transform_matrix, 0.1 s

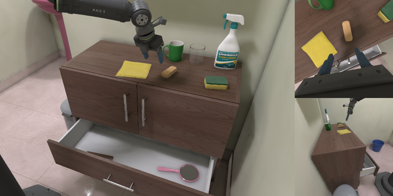R 539 -596 637, 39 -10 -91, -23 -97 1, 68. Camera -261 -879 1042, 75 29 -59, 36 -93 0
matrix: 0.891 -0.233 0.391 0.539 -0.208 -0.972 -0.105 -0.596 0.404 0.012 -0.915 0.637; gripper: 0.068

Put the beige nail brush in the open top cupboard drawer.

matrix: 0.860 -0.259 0.440 0.576 -0.229 -0.966 -0.120 -0.634 0.456 0.003 -0.890 0.621
